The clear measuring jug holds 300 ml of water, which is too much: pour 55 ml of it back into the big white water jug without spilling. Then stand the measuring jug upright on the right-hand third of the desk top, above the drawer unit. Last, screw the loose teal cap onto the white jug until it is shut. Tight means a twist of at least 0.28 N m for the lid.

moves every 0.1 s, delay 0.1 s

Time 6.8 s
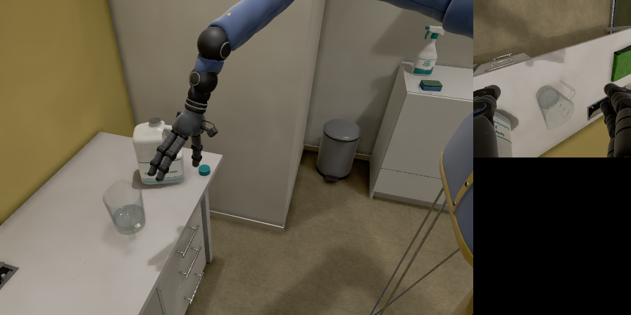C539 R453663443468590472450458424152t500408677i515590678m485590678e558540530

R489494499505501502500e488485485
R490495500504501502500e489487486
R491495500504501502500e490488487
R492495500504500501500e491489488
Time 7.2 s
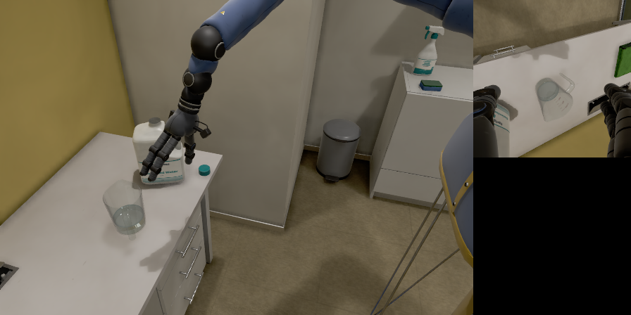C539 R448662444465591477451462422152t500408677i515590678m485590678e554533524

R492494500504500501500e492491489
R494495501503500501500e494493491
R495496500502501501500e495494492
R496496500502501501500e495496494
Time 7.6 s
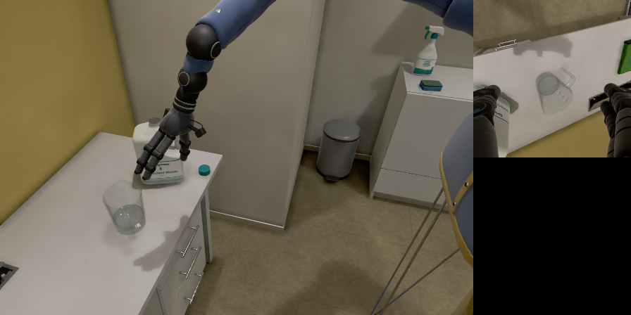C539 R445661445464591482451465420152t500408677i515590678m485590678e552529520

R497496500502500501500e496497495
R498497499e497499496
R499499499501500501500
hold
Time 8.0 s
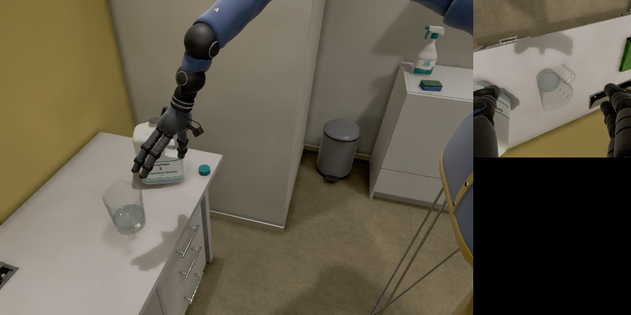C539 R443660445463591484451466420152t500408677i515590678m485590678e551527518

hold
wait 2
R501498498
R502497497
hold
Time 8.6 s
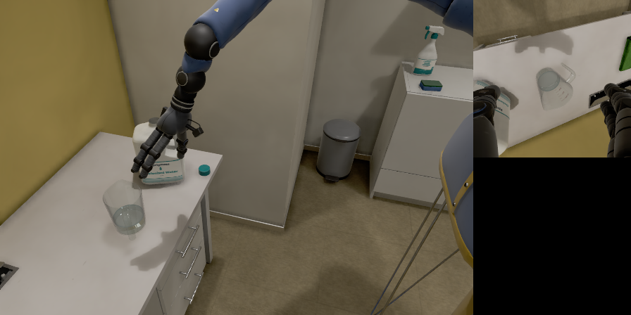C539 R444660445462591484451466420152t500408677i515590678m485590678e551527518

hold
hold
R495502496503501500500e492510495
R490505493506503500500e485517488
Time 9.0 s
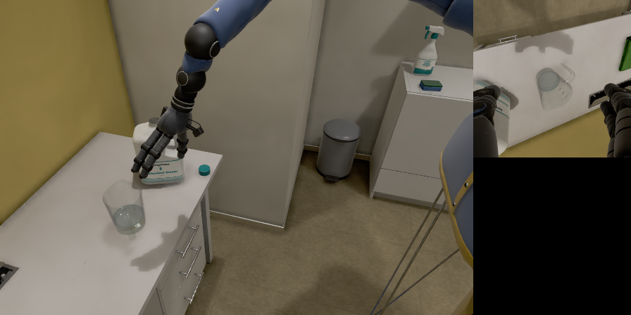C539 R443660445462591485451467419152t500408677i515590678m485590678e550528518

R485510489509504500500e475515475
R480513488512506501500e468509461
R475515484515507501500e461506446
R473517483516508501500
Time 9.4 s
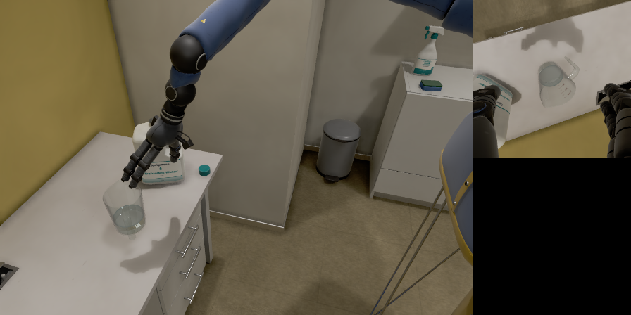C539 R434666441462592502445479419152t500408677i515590678m485590678e537532503

R473514483515507502500e464523444
R477514486514506502500e469529449
R482513489513506501500e475524452
R485510490511505501500e478517453
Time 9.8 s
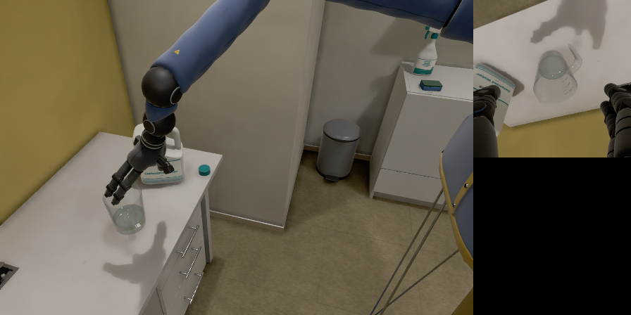C539 R424672436462589523438494422152t500408677i515590678m485590678e525540481

R488507492508504501500
R492504494506503501500
R496501497
hold
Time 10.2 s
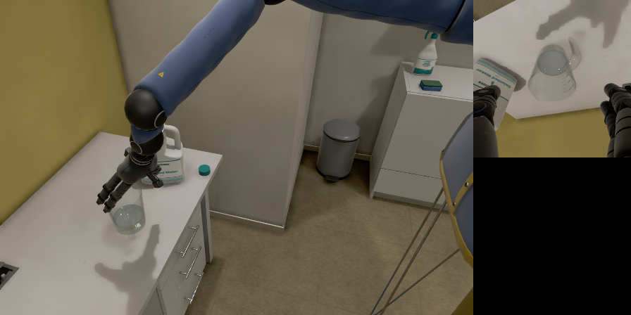C539 R420675434463587532435500424152t500408677i515590678m485590678e520543471

hold
hold
R498504500
R496510502
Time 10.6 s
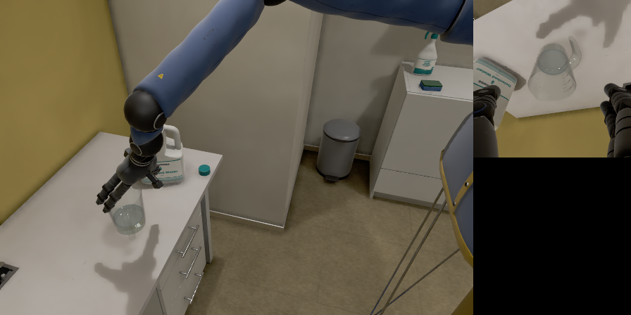C539 R420675434462587532435500424152t500408677i515590678m485590678e520544470

R494516505
R492520507
R489525509
R488528510
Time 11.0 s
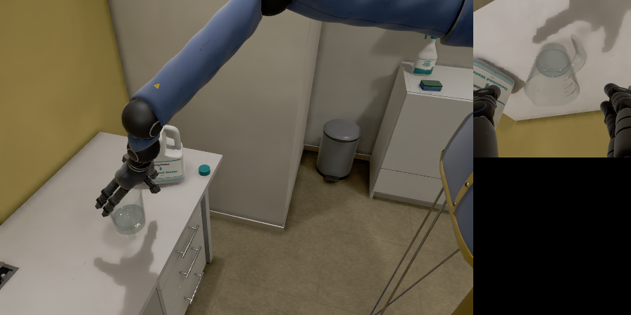C539 R416684438463587532434500424152t500408677i515590678m485590678e519551469

R489529510
R489528510e500538499
R490524508e500535498
R492521508e500527496
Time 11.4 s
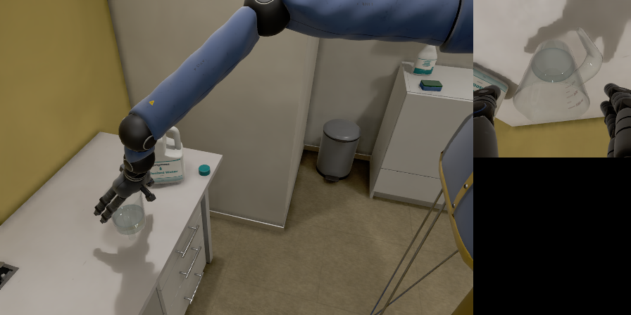C539 R411697442463587532434500424152t500408677i515590678m485590678e518565468

R492514506e499517492
R496516504
R496509503
R498506502500501501500
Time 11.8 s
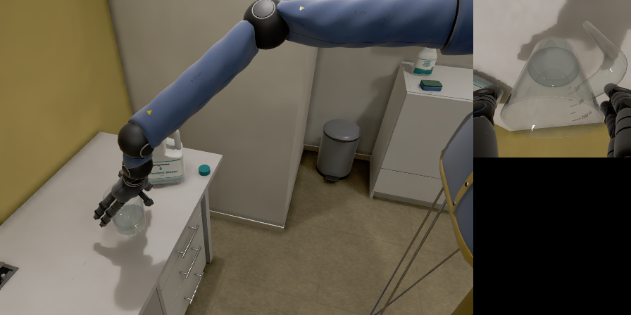C539 R408703445463587533434500424152t500408677i515590678m485590678e518569466

hold
hold
hold
R501499499
Rt500504500i500496500m500496500
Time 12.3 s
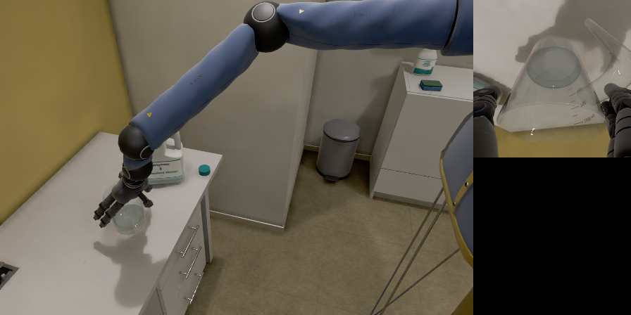C539 R408704445462587533434500425152t500408677i515590678m485590678e518570466

Rt500505500i500495500m500495500
hold
Rt500504500i500496500m500496500
Rt500504500i500496500m500496500
Ri500496500m500496500
Rt500503500i500496500m500496500
Rt500503500i500496500m500496500
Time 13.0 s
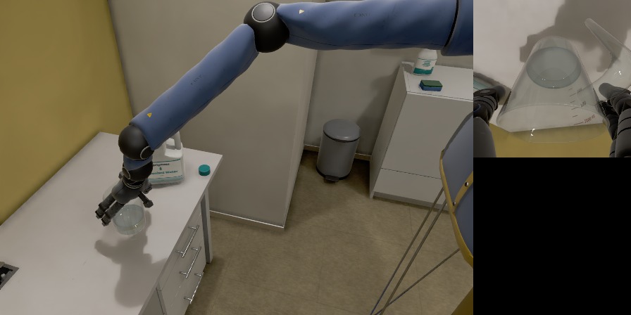C539 R408704445462587533434500425138t500418677i515579679m485579679e518570466

Ri500496500m500496500
Rt500503499i500496499m500496499
Rt500503499i500497499m500497499
Rt500503500i500496500m500496500
Rt500504500i500495500m500495500
Rt500504500i500495500m500495500
Rt500504500i500495500m500495500
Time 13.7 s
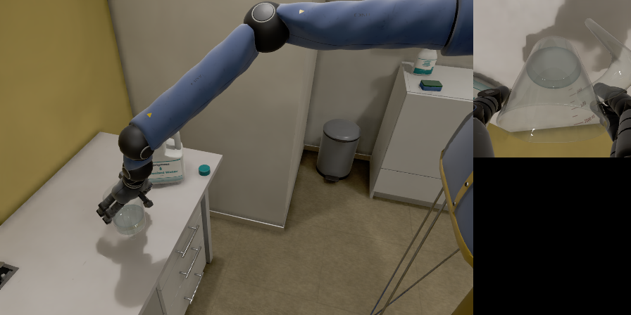C539 R408704445462587533434500425124t500425677i515571678m485571678e518570466

Rt500503500i500495500m500495500
Rt500503500i500495500m500495500
Rt500504500i500495500m500495500
Rt500504500i500495500m500495500
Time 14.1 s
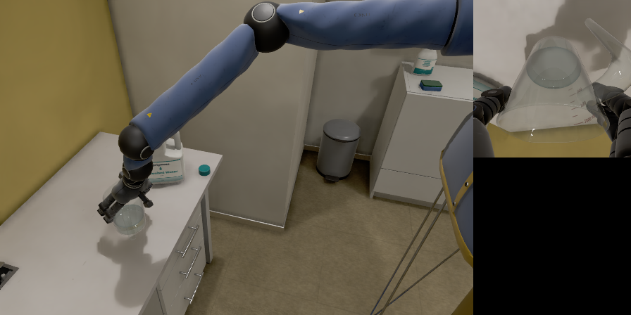C539 R408704445462587533434500425114t500429677i515566678m485565678e518570466

Rt500504500i500495500m500495500
Rt500504500i500499500m500495500
R501498499t500504500i500501500m500501500
Rt500504501i500495501m500496501
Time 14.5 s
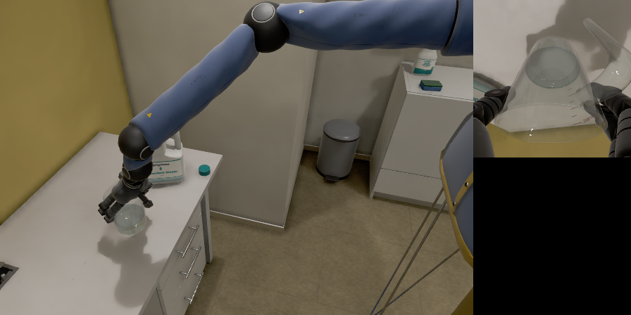C539 R408704445462587533434500425108t500432676i515564678m485562678e518570466

Rt500515501i500485501m500487501
Rt500527500i500477500m500476500
Rt500531499i500475499m500474499
Rt500531498i500474498m500474498
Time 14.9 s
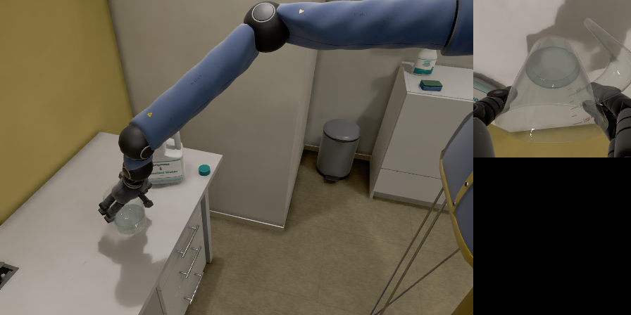C539 R408704445462587532434499425104t500435677i515562678m485561678e518570467

R501497499
R501492499
R500484499i500473498m500473498
R500474499
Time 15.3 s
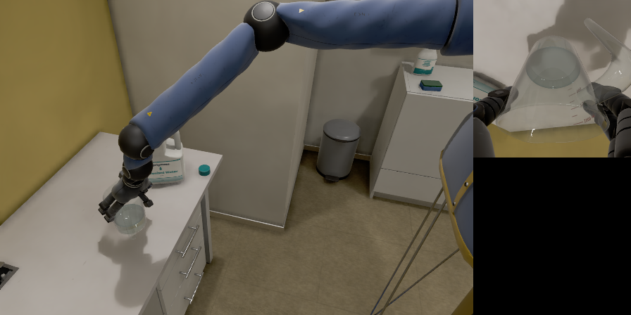C539 R408702445462587533434499425103t500436676i515563678m485561678e519569467

R502466500e500482504
R506461503498501499500e502476510
R509458505495502499500e505474521
R515461511491504498500e511478533
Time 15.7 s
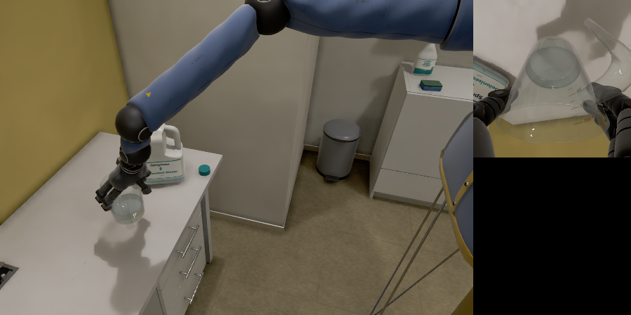C539 R409687446463588530433497426103t500436676i515563678m485561678e520558474

R519465516488506497500
R521468518486506496500
R522471518485506496500
R522471518485507496500
